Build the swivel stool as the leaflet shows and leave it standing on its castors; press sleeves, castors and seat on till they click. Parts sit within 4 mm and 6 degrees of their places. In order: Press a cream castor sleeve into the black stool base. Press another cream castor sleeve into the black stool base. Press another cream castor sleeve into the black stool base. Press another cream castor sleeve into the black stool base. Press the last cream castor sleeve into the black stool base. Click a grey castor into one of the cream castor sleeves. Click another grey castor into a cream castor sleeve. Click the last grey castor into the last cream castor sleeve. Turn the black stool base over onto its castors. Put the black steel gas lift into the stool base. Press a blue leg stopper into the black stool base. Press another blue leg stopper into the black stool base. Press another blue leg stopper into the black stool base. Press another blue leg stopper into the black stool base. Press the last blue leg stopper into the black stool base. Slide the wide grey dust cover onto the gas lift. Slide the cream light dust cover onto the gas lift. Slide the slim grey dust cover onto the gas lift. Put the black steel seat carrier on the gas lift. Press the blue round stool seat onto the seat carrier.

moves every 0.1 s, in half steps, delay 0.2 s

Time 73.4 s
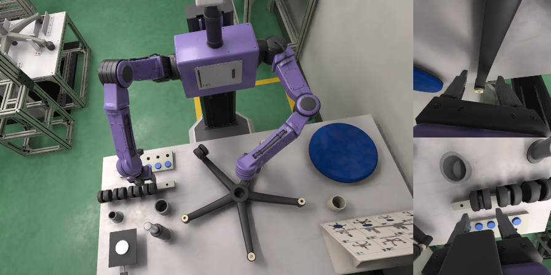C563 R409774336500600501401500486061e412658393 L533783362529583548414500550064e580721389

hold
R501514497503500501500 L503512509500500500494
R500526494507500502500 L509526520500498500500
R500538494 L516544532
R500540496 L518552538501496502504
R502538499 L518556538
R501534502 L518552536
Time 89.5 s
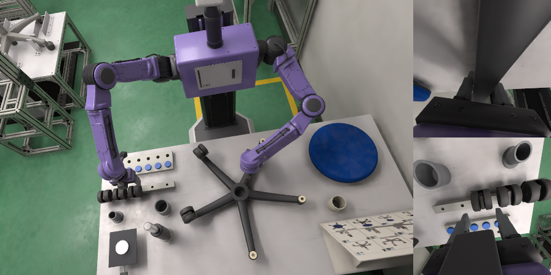C563 R391774333500600500401500487061e394665398 L538798373527583549412501547036e588730395

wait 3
R499514498504496499500
R500526496506494500500
R500538496
R500540496504496500500
R500538500503498501500
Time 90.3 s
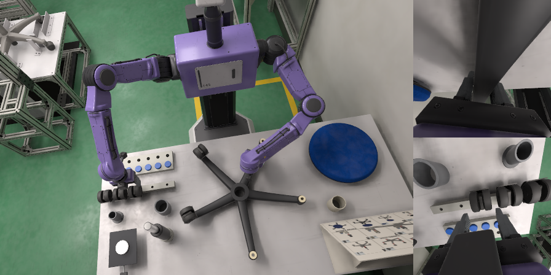C563 R391776333500600502401500485061e393667397 L538798373527583549412501547036e588730395

R498532501e495522487
R501522502
hold
hold
hold
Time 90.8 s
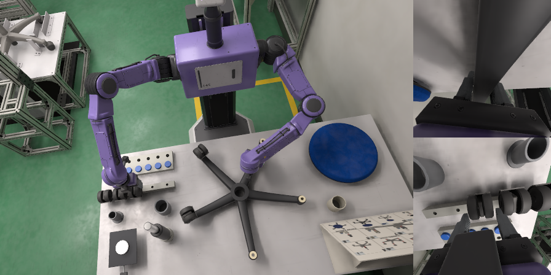C563 R391783333499600504401500484061e393672393 L538798373527583549412501547036e588730395

hold
R498500501500500500460
R498500501500500500460
R500500500500500500460
R500500500500500500490
R500500500500500500490
